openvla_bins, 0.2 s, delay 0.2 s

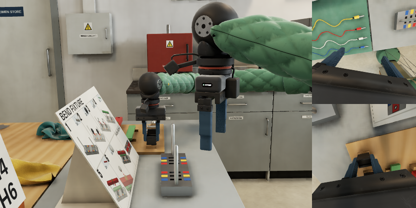R -18 129 1234, 2 98 20, -100 2 2, 36. L 115 60 638, 2 98 20, 40 -19 90, 110. Camera 420, -2 -98 -20

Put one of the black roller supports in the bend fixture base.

127 115 125 128 128 128 0 128 128 128 128 128 128 255
